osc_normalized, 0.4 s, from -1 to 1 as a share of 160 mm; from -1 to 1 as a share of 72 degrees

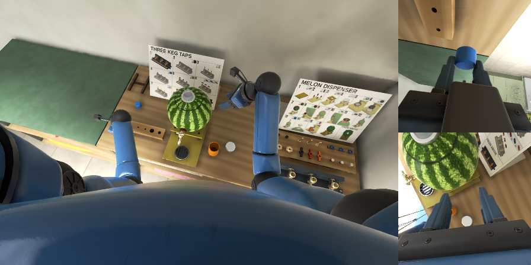R 525 -66 325, 25 48 -84, 88 -48 -2, 50. L 446 480 115, 14 53 -84, -98 20 -4, 35. Base. Camera 89 6 962, 40 4 -91, 9 -100 0

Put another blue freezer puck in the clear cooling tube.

[0.000, 0.000, 0.000, 0.000, 0.000, 0.000, -0.06, 0.110, -0.510, 0.504, -0.019, 0.014, -0.126, 0.37, 0.000, 0.000, 0.000]
